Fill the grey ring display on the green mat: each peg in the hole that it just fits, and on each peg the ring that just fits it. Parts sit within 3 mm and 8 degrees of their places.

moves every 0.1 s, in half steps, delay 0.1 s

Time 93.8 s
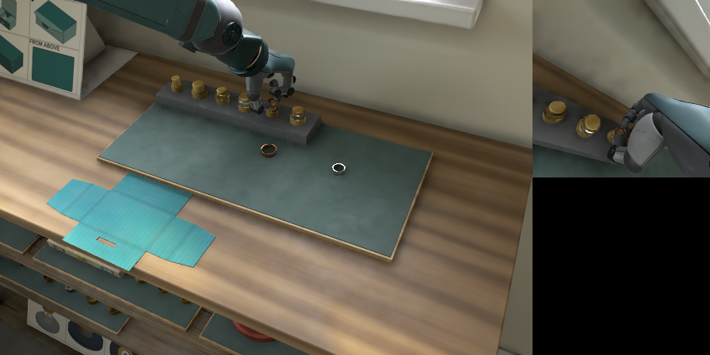C545 R494636424500600500572500570006t518531606i518560608m507544564e423535349

R498504500
R498508500
R498510500
R500510500
R500508498
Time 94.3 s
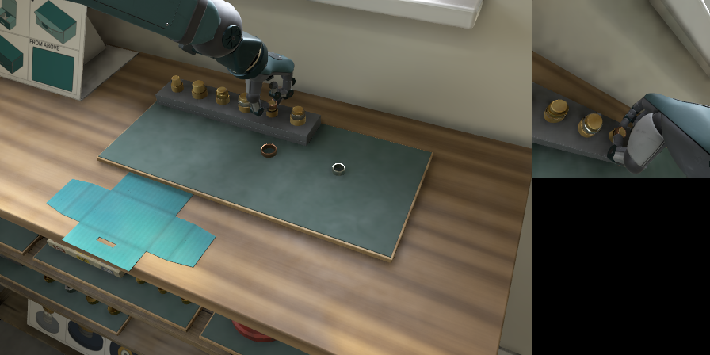C545 R494638424500600500572500570006t518531606i518560608m507544564e423536350

hold
hold
R500502500
hold
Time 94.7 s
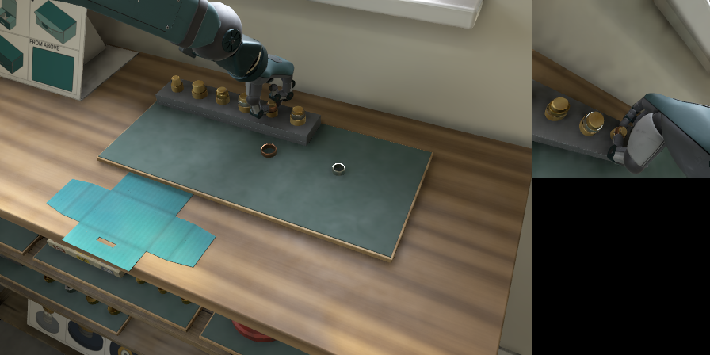C545 R494639423500600500572500570006t518531606i518560608m507544564e423536350

Rt499501499i501495498
Ri501496498
Rt500501500i500499500
R500500500t500499500i500501500
Rt500497500i499503500
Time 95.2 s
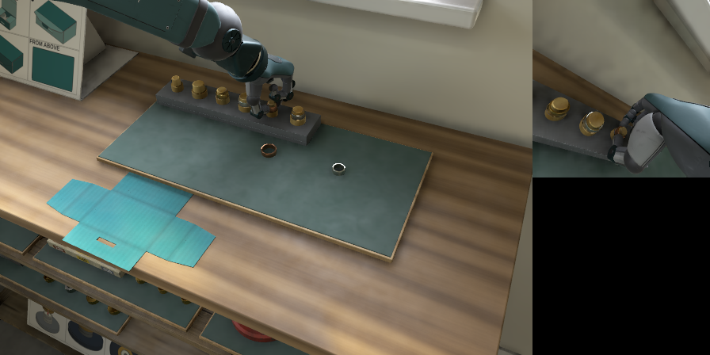C545 R494639423500600500572500570006t518531606i518560608m507544564e423536350

R500498500t500494500i500505500
R501486498t499492499i499510499m500499504
R506474492500502500500t499495500i499507499m500500506
R524470472500506500500i499504500m500500506
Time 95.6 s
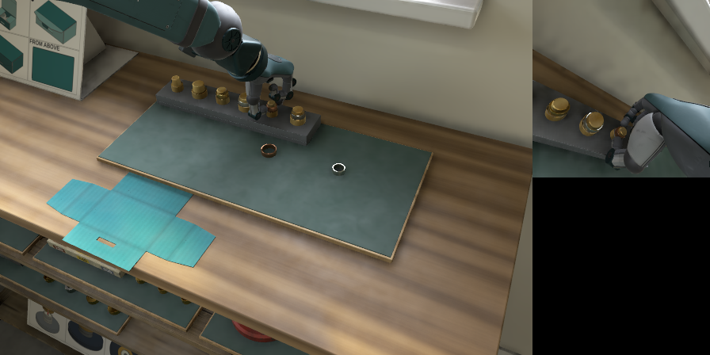C545 R494638423500600500572500570015t518525606i518567608m507544565e423536350

R543476449500512500500m499500505
R557486429500516500500m499500504
R562494422500518500500
R564500415500518500500
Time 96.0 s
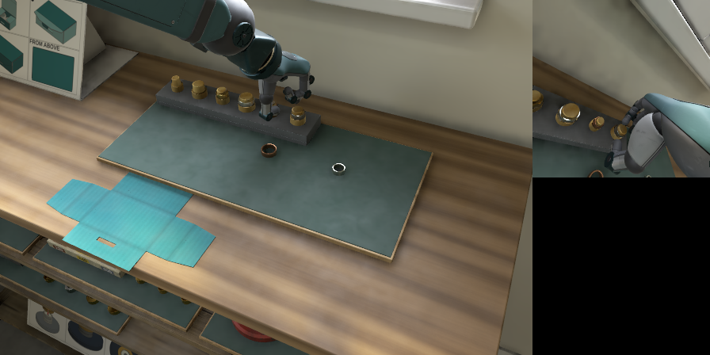C545 R501633414500600500577500564019t517523606i517571608m506543573e424533345

R564504413500518500500
R563508419500518500500
R558514431500516500500
R540524452
